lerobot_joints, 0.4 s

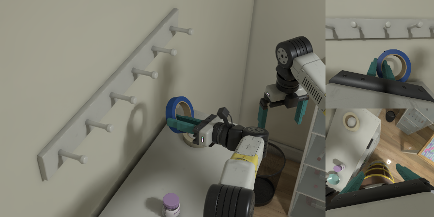R joints -10 6 0 74 -9 102 9, 494 -156 302, 0 0 -100, 0 -100 0, 110. L joints -49 5 -15 116 -93 75 101, 599 141 304, 75 64 -17, 60 -77 -23, 19. Camera -504 525 1427, 70 -22 -68, -30 -95 0
{"right_j1.pos": -10.3, "right_j2.pos": 6.5, "right_j3.pos": 0.4, "right_j4.pos": 73.6, "right_j5.pos": -9.2, "right_j6.pos": 101.5, "right_j7.pos": 9.0, "right_grip.pos": 100, "left_j1.pos": -48.6, "left_j2.pos": 5.0, "left_j3.pos": -14.6, "left_j4.pos": 115.9, "left_j5.pos": -93.1, "left_j6.pos": 74.8, "left_j7.pos": 100.6, "left_grip.pos": 17}

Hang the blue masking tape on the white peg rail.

{"right_j1.pos": -10.3, "right_j2.pos": 6.5, "right_j3.pos": 0.4, "right_j4.pos": 73.6, "right_j5.pos": -9.2, "right_j6.pos": 101.5, "right_j7.pos": 9.0, "right_grip.pos": 100, "left_j1.pos": -49.4, "left_j2.pos": 4.6, "left_j3.pos": -14.2, "left_j4.pos": 118.2, "left_j5.pos": -108.7, "left_j6.pos": 84.4, "left_j7.pos": 103.7, "left_grip.pos": 0}
